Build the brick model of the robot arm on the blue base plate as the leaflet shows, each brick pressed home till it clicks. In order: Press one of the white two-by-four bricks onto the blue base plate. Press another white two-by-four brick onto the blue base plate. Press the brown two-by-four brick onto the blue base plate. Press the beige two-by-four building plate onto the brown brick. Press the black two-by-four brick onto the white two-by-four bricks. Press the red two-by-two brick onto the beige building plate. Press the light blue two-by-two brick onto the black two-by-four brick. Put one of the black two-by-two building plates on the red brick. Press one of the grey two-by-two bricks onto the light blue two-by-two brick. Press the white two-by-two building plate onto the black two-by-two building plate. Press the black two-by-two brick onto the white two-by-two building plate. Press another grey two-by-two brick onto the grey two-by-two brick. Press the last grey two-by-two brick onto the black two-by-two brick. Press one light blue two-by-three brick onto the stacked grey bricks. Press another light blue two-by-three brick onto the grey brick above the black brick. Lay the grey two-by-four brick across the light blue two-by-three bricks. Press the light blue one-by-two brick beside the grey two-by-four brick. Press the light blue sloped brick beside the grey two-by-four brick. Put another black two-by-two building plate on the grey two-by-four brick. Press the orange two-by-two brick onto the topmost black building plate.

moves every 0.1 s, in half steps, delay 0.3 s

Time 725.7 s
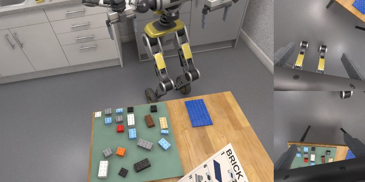C547 R470634465500600500592500539110e427603518 L580636472500600500408500461110e624592528

hold
B501500498
B502500493
B504500485
B507500477
B510500470
L499500499 B512500463
R499500501 B514499457
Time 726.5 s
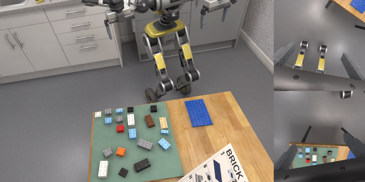C547 R465634467500600500594500534110e425603521 L576636468500600500406500466110e623592523

B515499450
B517499444
B519499439
B521499435
B522499430
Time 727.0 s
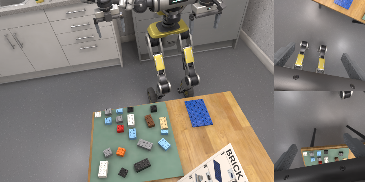C547 R450634474500600500598500518110e420604534 L560636456500600500402500482110e615592502

R499500501 B523498426
L497500500 B523498423
B524498420
B525498419
B526498418
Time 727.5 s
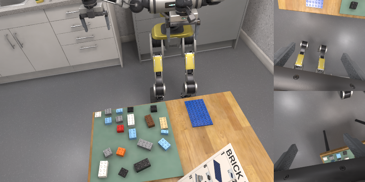C547 R430634489500600500600500491110e416604556 L530636443500600500400500509110e595592472

B526498417
B525498417
B525498419
B525498421
B524498422
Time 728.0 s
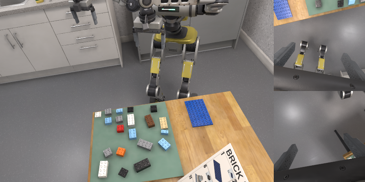C547 R412634514500600500592500460110e420604581 L493636438500600500408500540110e564592445

B523499425
L501500501 B522499429
B520499434
B519499438
B518499443
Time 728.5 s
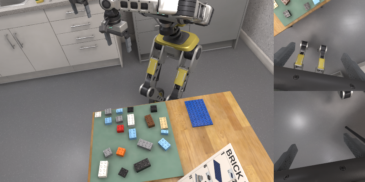C547 R403634540500600500576500436110e430604602 L459636445500600500424500564110e529592431

B516499449
R499500499 B514499456
B511500462
L501500499 B509500469
R501500499 B507500476
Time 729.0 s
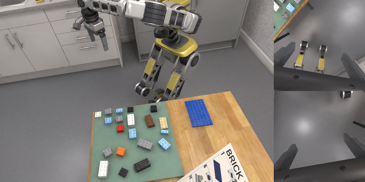C547 R401634560500600500561500421110e441604615 L436637455500600500439500579110e502592427

B506500484
L500500497 B503500491
B501500498
R500500500 B500500506
B501500513
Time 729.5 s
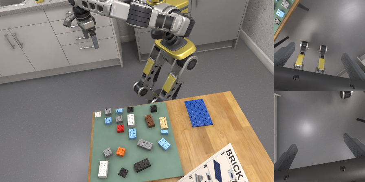C547 R402634568500600500555500416110e446603619 L428637460500600500445500584110e491592427

L500500500 B501500520
B502500527
R501500499 B502500534
R500500497 L500500497 B502500540
B503500546
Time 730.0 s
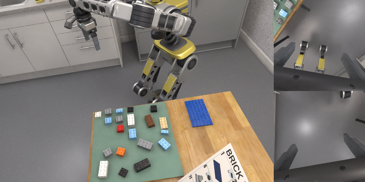C547 R399634560500600500560500420110e440603614 L432636455500600500440500580110e497592425

B503500551
R499500499 B503500557
B504500562
B504500567
B504501571
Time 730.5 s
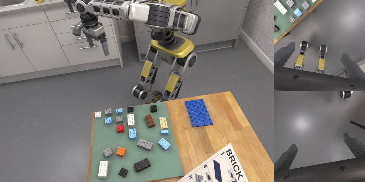C547 R392634536500600500573500432110e423603597 L444637438500600500427500568110e513593421

B504501574
L503500500 B505500577
B505500579
B505500581
R501500499 B504501583
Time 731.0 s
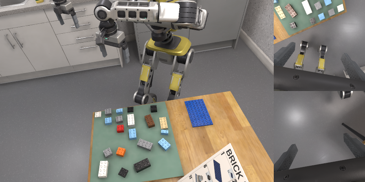C547 R391634499500600500589500454110e404603565 L468637418500600500411500546110e539593421

B504501584
B505500583
B505500582
B505500581
B504500579
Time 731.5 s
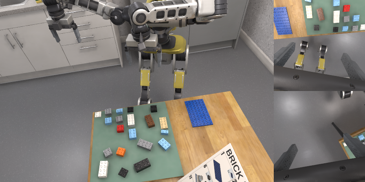C547 R404634453500600500599500488110e394603524 L504637404500600500401500512110e567592429

B504500577
B504501574
B505501570
B504500566
B503500562
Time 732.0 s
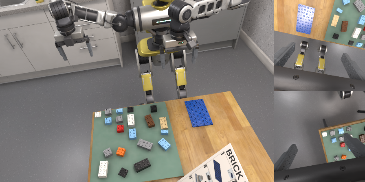C547 R427634420500600500599500517110e396603485 L536637402500600500401500483110e590592445

B503500557
B503500551
R500500500 L499500499 B503500545
R499500501 B503500539
B502500532
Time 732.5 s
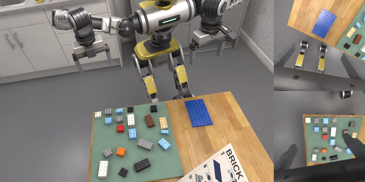C547 R448634402500600500593500537110e406603456 L558637407500600500407500463110e604592462

B501500526
R499500501 B501500519
B501500512
R497500500 L499500499 B500500505
hold
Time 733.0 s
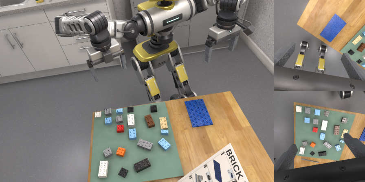C547 R461634394500600500588500547110e413603442 L570636411500600500412500453110e609592471

hold
hold
hold
R509520498500502500460 L509490516
R519544497500506500460 L518478535500502500500
R529564493500512500460 L528468553500504500500
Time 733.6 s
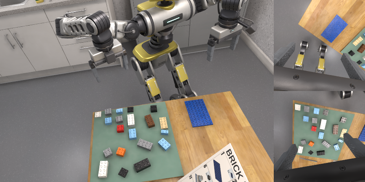C547 R462634393500600500588500548110e413603441 L571636411500600500412500452110e609592472

R535578491500516500475 L533462564500506500500
R537588491500518500500 L537458569500508500500
R534590494499522501500 L537458569500508500500
R526592496500524500500 L534460566500508500500e534486556
R516596497499522499500 L532464560503506500500e527488551
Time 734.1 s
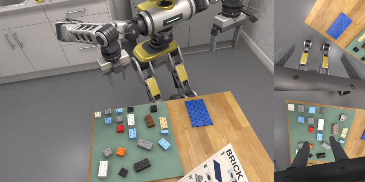C547 R468649392500600500592500539046e414607437 L577629424500600500411500455110e619589483

R509598498499522499500 L524472545
R506594498499520499500 L515482529
R503584497499516499500 L508492515500502500500
R501572499500512500500
R500554500500508500500
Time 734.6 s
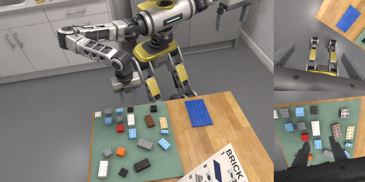C547 R473676391500600500598500519046e415614432 L585620439500600500409500460110e626587495

R500534500 L501500499
R500516500
hold
hold
hold
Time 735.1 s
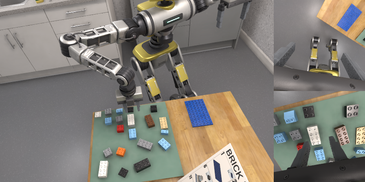C547 R474691391500600500599500510046e416618429 L586619440500600500408500461110e626587496

R488516495500502500500
R477534489500504500500
R478546490500504500500
R486550494e503506495
R493546498e511492488
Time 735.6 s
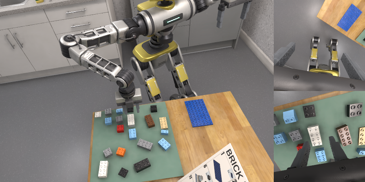C547 R471695390500600500600500509046e415620430 L586619440500600500408500460110e626587496

R499538499e509498486
R501528499
R500518500
R500508500
R501502499
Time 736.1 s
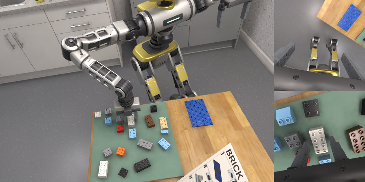C547 R469706389500600500600500508046e416621428 L586619440500600500408500460110e626587496

hold
R500500500500500500460
R500500500500500500460
R500502500500500500469
hold
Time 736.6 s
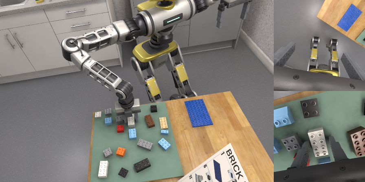C547 R469707389500600500600500508031e417621427 L586619440500600500408500460110e626587496

hold
hold
R500488500
R500472500
R500456500
R499448501
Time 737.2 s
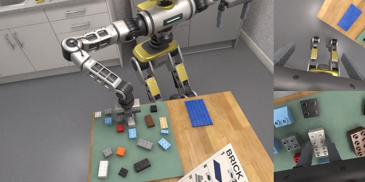C547 R469706389500600500600500508030e416621427 L586619440500600500408500460110e626587496

R499452501
R500464500
R500482500
hold
hold
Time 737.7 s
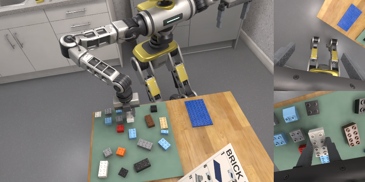C547 R469695389500600500600500508030e415617431 L586619440500600500408500460110e626587496

B501500500
B508500500
B519500500
B524500500
B518500500
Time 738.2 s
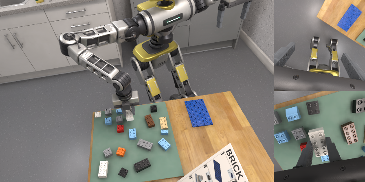C547 R470694387500600500600500508030e415617430 L587619439500600500408500460110e627587495

hold
hold
hold
hold
hold
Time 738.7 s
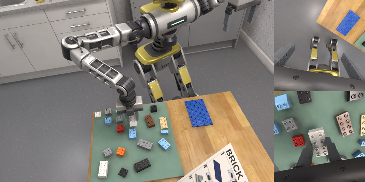C547 R473694381500600500600500508030e419617423 L590619433500600500408500460110e630587488

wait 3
R499500501500502500500
R497500503500504500500e497506503
R497500503500506500500e494510505
R497500503500506500500e494512505
R497502505500508500500e493514507
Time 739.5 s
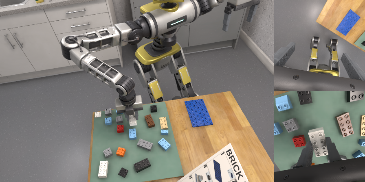C547 R473694382500600500600500507030e418617424 L590619433500600500408500460110e630587489

R497502505500508500500e493516507
R497502505500508500500e495514507
R500502506500510500500e494522505
R502502509500510500500e494522505
R507502507500510500500e496524501
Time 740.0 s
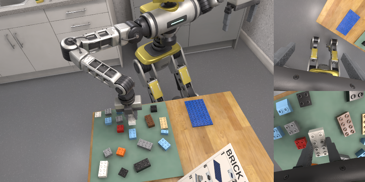C547 R472694383500600500600500500030e417621426 L590619433500600500408500460110e630587489

R508506509501510501500e497524500
R511502506500508500500e499522496
R512504508500508500500e500522494
R517500507500508500500e505518493
R519502507500506500500e505518490
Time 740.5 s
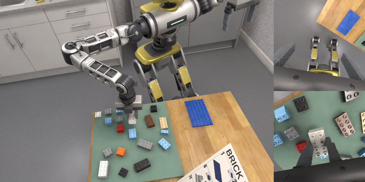C547 R473695385500600500600500491030e416627426 L590619433500600500408500460110e630587489

R521500505500504500500
R521500505500504500500
R521498503e508510488 Le500502500
R521496503500502500500e508506485
R523492501e509504484
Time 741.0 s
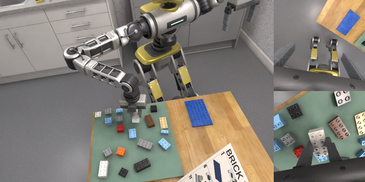C547 R478695387500600500599500485030e417633423 L590619433500600500408500460110e630587489

R521492500500502500500e511500485 Le500500500
R517494501e508500488
R516492500e506500489
R511494501e506496489
R510492499500502500500e505494490
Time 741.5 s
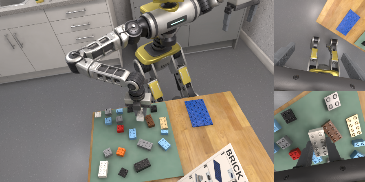C547 R484694387500600500599500483030e420633420 L590619433500600500408500460110e630587489

R509492498e503496492
R507494499e500498494
R504496499e500498497
Re500498497
R501498499
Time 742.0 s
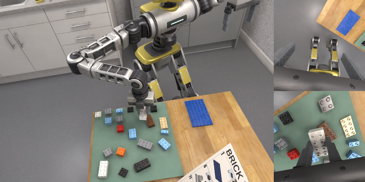C547 R487692387500600500598500482030e422633418 L590619433500600500408500460110e631587489

hold
hold
R501498501500502500500
R514482506500508500500
R529468512500516500500
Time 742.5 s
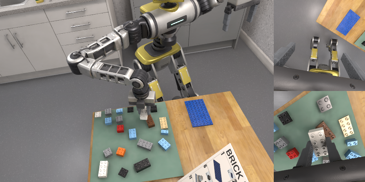C547 R487691387500600500598500482030e422632417 L590619433500600500408500460110e630587489

R550472517500526500500
R565486522500534500500e541496456 Le500502500
R568498522500536500500
R564504521499536499500
R560508522500536497500
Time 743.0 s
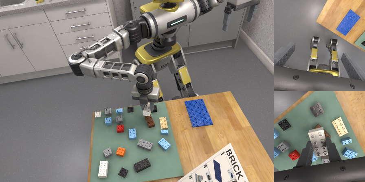C547 R495686390500600500594500467030e428632410 L590619433500600500408500460110e630587489

R555510520501536499500
R554510519500536500500
R554510519500538500500
R551510519499538499500
R551510519499536499500
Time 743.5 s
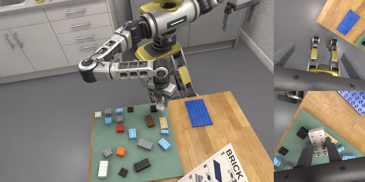C547 R512688396500600500578501437030e442633400 L590619433500600500408500460110e630587488

R554508519500536500500
R554508519500536500500
R554510519500536500500e555500481
R557510519500536497500
R562512522500538497500
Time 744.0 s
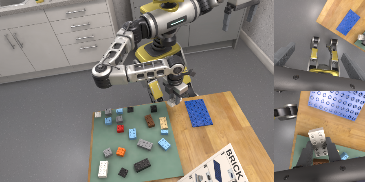C547 R527690401499600500552500414030e457636393 L590619433500600500408500460110e630587488

R564516524500536500500
R561520521500530500500
R553522517500526500500
R536524513499518499500
R521522508499510499500
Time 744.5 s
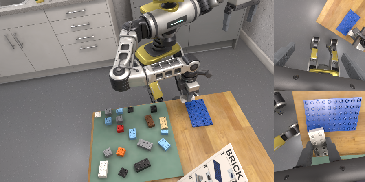C547 R543694407500600500520500402030e475638390 L590619433500600500408500460110e630587488

R508518503500506500500
R503512500
R500508500
hold
R499502499
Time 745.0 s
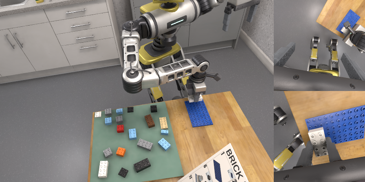C547 R550700410499600500507500400030e481641390 L590619433500600500408500460110e630587488

R499502499
hold
hold
hold
R506502498
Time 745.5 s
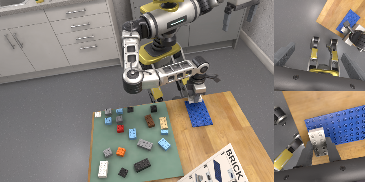C547 R550701410500600500507500400030e481642390 L590619433500600500408500460110e630587489

R509504495
R507508496
R501512499500500497500
R500516500
R500518500
R500518500
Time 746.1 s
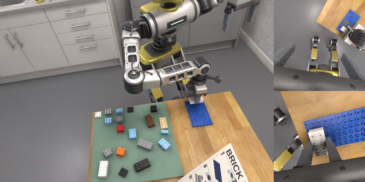C547 R551702409500600500507500400030e481643390 L590619433500600500408500460110e630587489

R500514500
R500510500
R500510500
R500510500
R500508500
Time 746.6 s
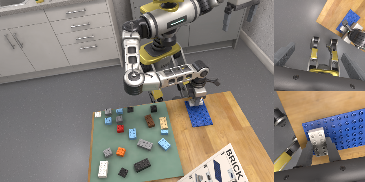C547 R551706409501600500507500400030e481645391 L590619433500600500408500460110e630587489

R500514500
R500522500
R500528500
R500530500
R499528501
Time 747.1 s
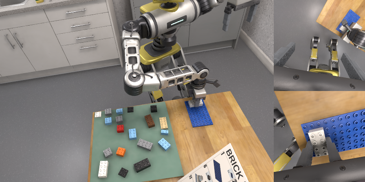C547 R551708409501600500507500400030e481646391 L590619433500600500408500460110e630587488

R499526501
R499516501
R499506501
R500500500
R500496500
hold
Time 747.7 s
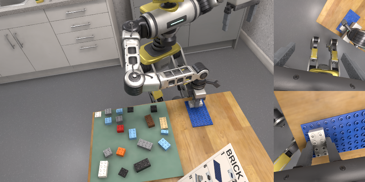C547 R551709409501600500507500400030e481646391 L590619433500600500408500460110e631587489

R500496500
hold
hold
R500502500
R500506500499500501510
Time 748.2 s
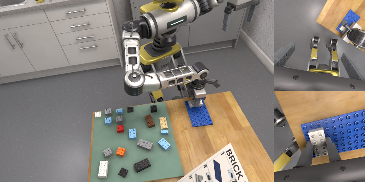C547 R551708409501600500507500400030e481646391 L590619433500600500408500460110e630587489

R500506500500500500509
R500502500500500500500
hold
R500496500
R500476500
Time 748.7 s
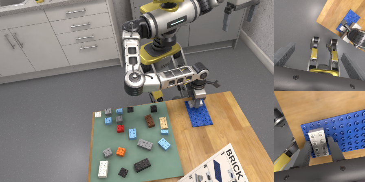C547 R551709409500600500507500400039e481646391 L590619433500600500408500460110e630587489

R495452497
R470444478
R443450460500500500533
R425466449
R418484444501502501500
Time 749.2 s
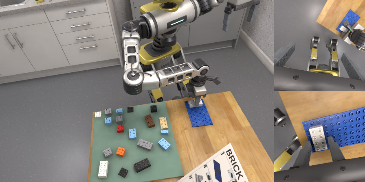C547 R549700407500600500507500400039e478642390 L590619433500600500408500460110e630587489

R417494440
R414498440500502500500
R414498440500502500500e419486529
R414498440e429486531
R414498440499502501500e436490533
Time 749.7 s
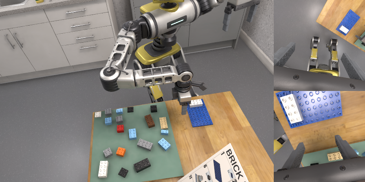C547 R527695391501600500506500400072e454638394 L590619433500600500408500460110e631587489

R414500440499504501500e441490533
R414500440
R414500440501502501500
R414498440
R416498441500502500500
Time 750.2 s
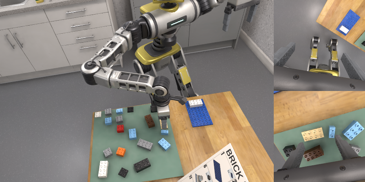C547 R503695374501600500504500400072e437635403 L590619433500600500408500460110e630587489

R416498441499504501500
R414500440
R414500440500502500500
R414498440500502500500
R416498441
